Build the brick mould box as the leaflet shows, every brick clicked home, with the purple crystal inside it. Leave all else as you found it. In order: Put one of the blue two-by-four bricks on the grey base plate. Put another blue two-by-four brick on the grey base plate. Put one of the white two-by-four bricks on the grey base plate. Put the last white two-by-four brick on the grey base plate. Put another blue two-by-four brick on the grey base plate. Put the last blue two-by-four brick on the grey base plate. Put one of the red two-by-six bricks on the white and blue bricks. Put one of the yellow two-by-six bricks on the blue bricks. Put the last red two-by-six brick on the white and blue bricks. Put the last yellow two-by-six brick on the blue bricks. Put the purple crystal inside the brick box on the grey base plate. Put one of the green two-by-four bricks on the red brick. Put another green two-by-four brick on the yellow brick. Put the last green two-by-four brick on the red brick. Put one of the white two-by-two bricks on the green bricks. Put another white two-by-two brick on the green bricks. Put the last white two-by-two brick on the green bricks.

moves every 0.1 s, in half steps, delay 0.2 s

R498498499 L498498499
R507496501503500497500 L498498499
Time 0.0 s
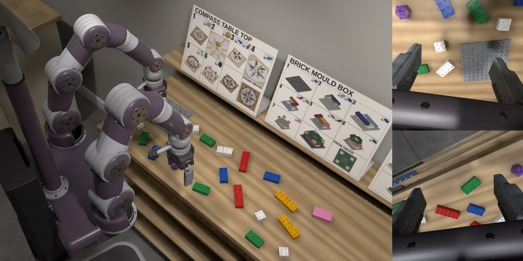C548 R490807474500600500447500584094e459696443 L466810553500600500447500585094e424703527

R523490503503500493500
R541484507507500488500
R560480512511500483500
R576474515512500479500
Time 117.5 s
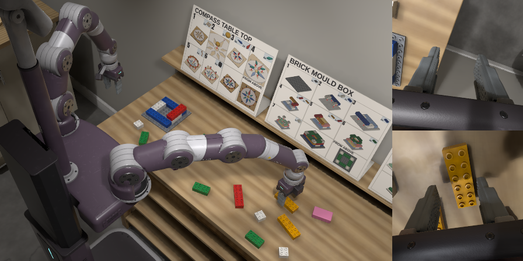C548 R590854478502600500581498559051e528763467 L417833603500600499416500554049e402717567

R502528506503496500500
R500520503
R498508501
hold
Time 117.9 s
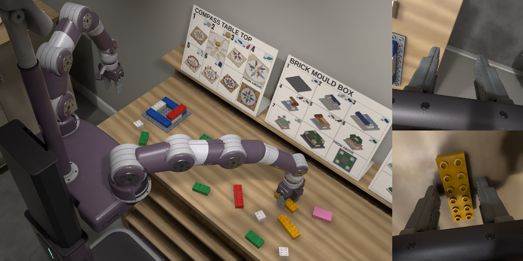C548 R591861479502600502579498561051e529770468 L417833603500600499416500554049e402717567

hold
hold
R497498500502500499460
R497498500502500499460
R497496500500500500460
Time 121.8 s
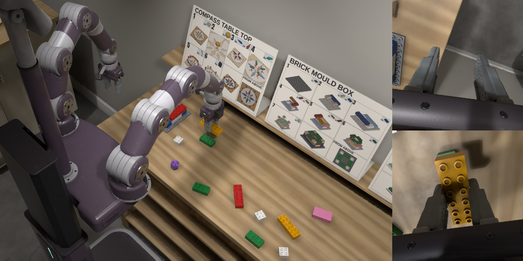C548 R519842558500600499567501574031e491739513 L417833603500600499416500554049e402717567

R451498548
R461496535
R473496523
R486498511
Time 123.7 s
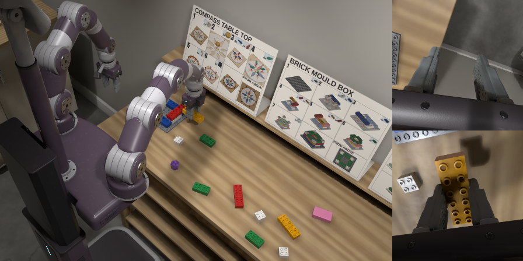C548 R501842575499600500567500574031e477744525 L414832606500600500416500554049e398717571

B500556501
B500551500
B500542500
B500529500
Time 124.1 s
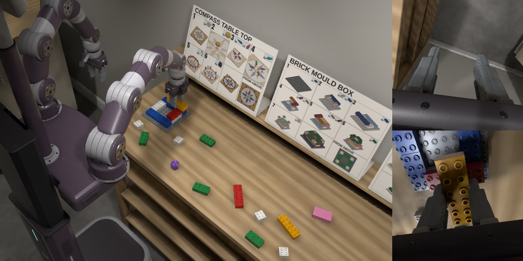C548 R483842593500600499567500575031e460744541 L396833624500600499416501554049e381717587

B500514500
hold
hold
hold
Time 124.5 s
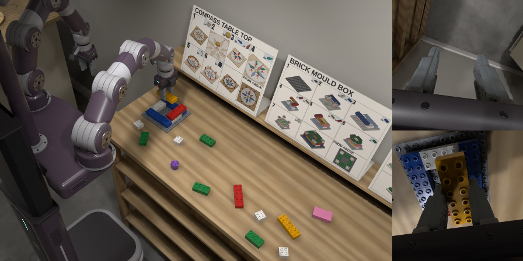C548 R474841602500600499567500575031e451744550 L386833633501600499416501554049e372717596

hold
L494500502500500500500
hold
hold
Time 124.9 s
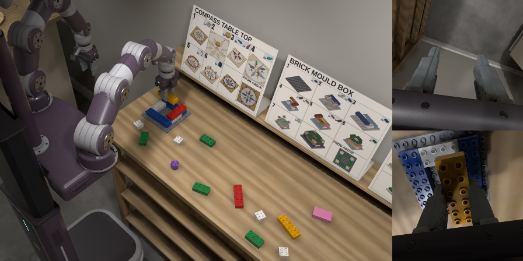C548 R475842601500600500567500575031e451744550 L387833632500600499416500554049e372717596

hold
R503502500
R505508506502500499500
R508514511503500498500
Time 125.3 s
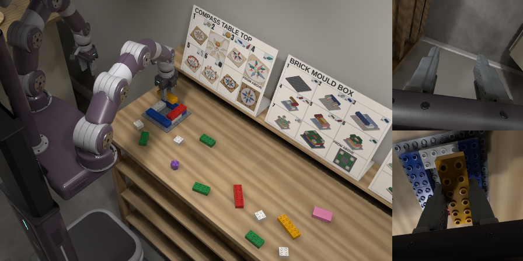C548 R475842602500600500567500575031e451744550 L387833632500600499416500554049e372717596

R511520514503500498500
R511520512503500498500
R510516510503500498500
R509510508503500498500
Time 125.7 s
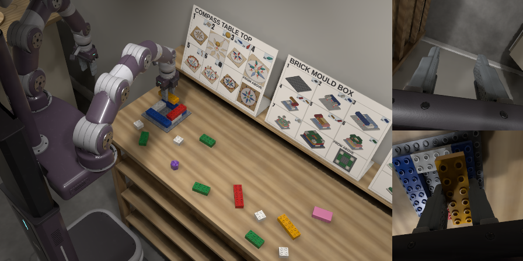C548 R476845604501600501567499575031e452748551 L387833632500600499416500554049e372717596

R506506505
hold
hold
R500498497
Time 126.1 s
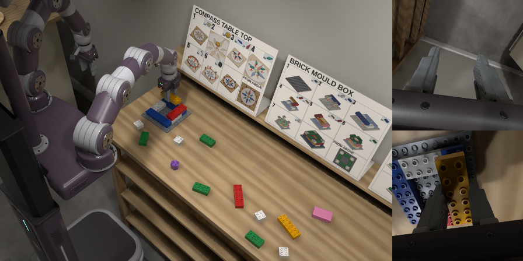C548 R478848607502600502567497574031e453752552 L387833632500600499416500554049e372717596

hold
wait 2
R499500498501500502500
R499502498
R499502498
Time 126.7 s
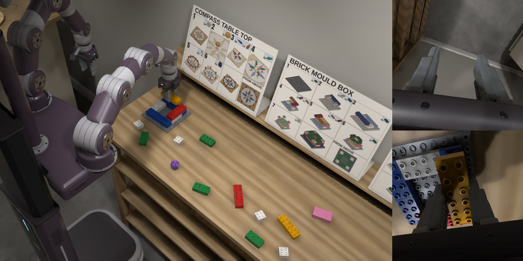C548 R478848607502600502567497575031e453752553 L387833632500600499416500554049e372717596

R499506498
R499510498
R500510497
R500508497
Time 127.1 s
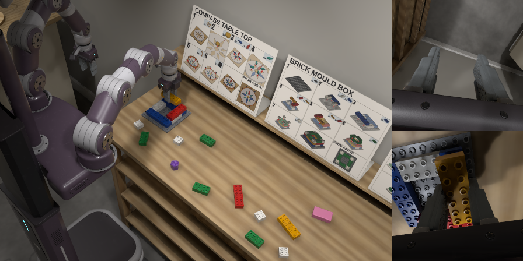C548 R478849607501600502567497575031e453753553 L387833632500600499416500554049e372717596

R500508497
R500510497
R502508496
R501506494
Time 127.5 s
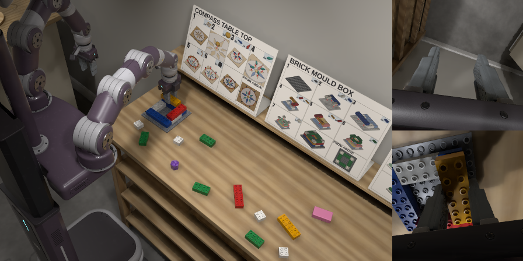C548 R478852607501600502567497575031e453755553 L387833632500600499416500554049e372717596

R499504496
hold
R500498497
hold
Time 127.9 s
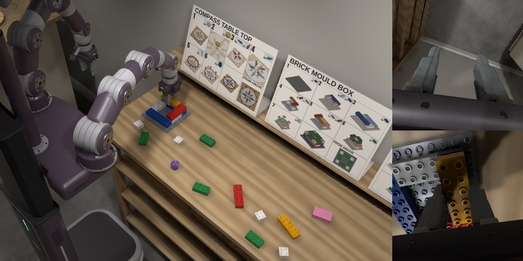C548 R478854607501600503567497574031e453756553 L387833632500600499416500554049e372717596

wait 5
R500500497
R500502497
R500504497
R498504497
hold
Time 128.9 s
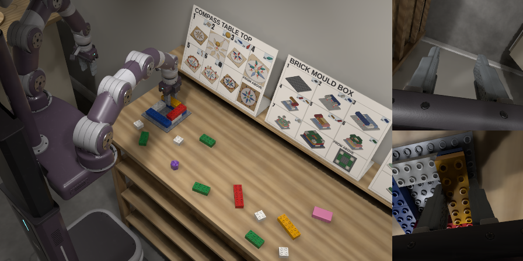C548 R478854607502600503567497574031e453757553 L387833632500600499416500554049e372717596

R498502497501500502500
hold
hold
hold
